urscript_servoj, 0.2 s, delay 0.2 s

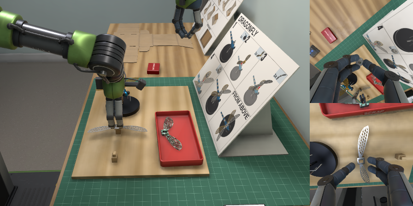R joints 2 7 67 40 -79 78, 487 -168 60, 0 -1 -100, 1 -100 1, 28, tips 0 -23 145, 12 22 147, -12 22 147. L joints -7 35 52 28 -56 134, 714 103 211, 0 0 -100, 73 -69 0, 5, tips 0 11 144, 12 -13 145, -12 -9 145. Torso joints 841. Base. Camera 569 -835 544, 3 84 -54, 100 -4 0
servoj([0.0391, 0.1303, 1.1635, 0.7057, -1.3857, 1.3554]) # right
rq_move(198) # right
set_thumb([0.000, -0.023, 0.145]) # right
set_index([0.012, 0.022, 0.147]) # right
set_middle([-0.012, 0.022, 0.147]) # right
servoj([-0.1195, 0.6054, 0.9032, 0.4801, -0.9706, 2.3373]) # left
rq_move(245) # left
set_thumb([0.000, 0.011, 0.144]) # left
set_index([0.012, -0.013, 0.145]) # left
set_middle([-0.012, -0.009, 0.145]) # left
set_torso([0.841])
set_base([0.000, 0.000, 0.0000])

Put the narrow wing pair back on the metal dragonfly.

servoj([0.0361, 0.1420, 1.1250, 0.7107, -1.3586, 1.3469]) # right
rq_move(199) # right
rq_move(254) # left
set_thumb([0.000, -0.005, 0.136]) # left
set_index([0.012, 0.004, 0.137]) # left
set_middle([-0.012, -0.001, 0.142]) # left
set_base([0.000, 0.000, 0.0004])
